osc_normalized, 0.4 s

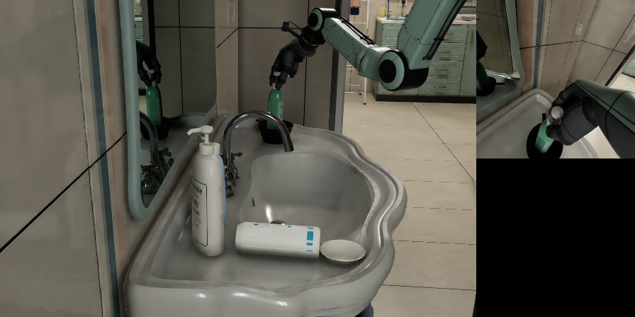R 505 -508 194, 36 10 -93, 26 -97 0, 21, tips 19 35 149, 30 75 149, 8 76 149, -14 52 67. Camera 436 1251 548, 11 -94 -33, -99 -11 0

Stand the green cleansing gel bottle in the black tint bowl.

[0.002, 0.004, -0.044, 0.000, 0.000, 0.000, 0.62, -0.010, -0.094, 0.024, 0.008, 0.051, 0.012, 0.001, 0.052, 0.017, 0.000, 0.000, 0.000]
